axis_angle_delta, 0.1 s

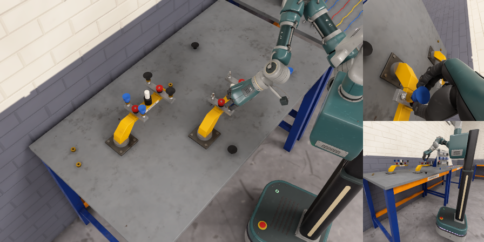R 412 37 1033, 43 -20 -88, 43 90 0, 23, tips 15 26 124, 24 64 125, 6 64 125, -10 40 61, -21 40 56. Base. Camera 151 895 2155, 29 -50 -82, -88 -48 -2

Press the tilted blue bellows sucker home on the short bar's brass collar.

position: 0.1 0.0 0.8; rotation: 0.49 0.80 -0.34 4.4; gripper: 0.8; thumb: 0.1 1.1 -0.3; index: -0.1 -0.7 -0.2; middle: 0.0 -0.5 -0.2; ring: 0.0 0.0 -0.3; little: 0.0 0.0 -0.1
base: 0.0 0.0 0.0
